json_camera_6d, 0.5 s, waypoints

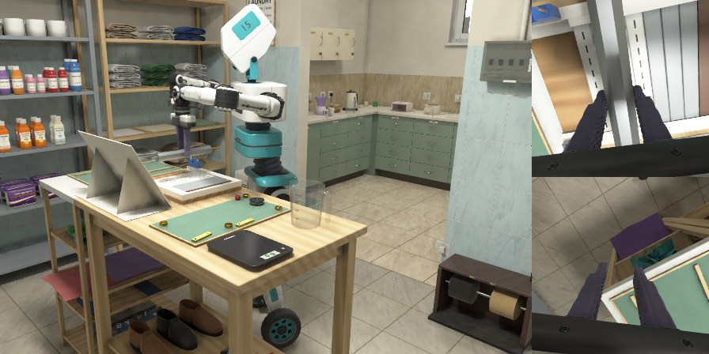R -474 -260 2430, -1 96 27, 13 27 -95, 38. L -353 -105 1955, -1 97 26, 67 20 -72, 37. Base. Camera 572, 1 -96 -26
{"right": {"position": [-0.474, -0.260, 2.430], "rotation": [0.991, -0.024, 0.128, 0.130, 0.269, -0.954], "gripper": 0.038}, "left": {"position": [-0.353, -0.105, 1.955], "rotation": [0.744, -0.167, 0.647, 0.668, 0.200, -0.716], "gripper": 0.037}, "base": [0.000, 0.000, 0.000]}

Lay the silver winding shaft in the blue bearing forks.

{"right": {"position": [-0.474, -0.260, 2.431], "rotation": [0.991, -0.024, 0.128, 0.130, 0.268, -0.955], "gripper": 0.038}, "left": {"position": [-0.399, -0.142, 2.074], "rotation": [0.712, -0.173, 0.680, 0.702, 0.199, -0.684], "gripper": 0.027}, "base": [0.000, 0.000, 0.000]}
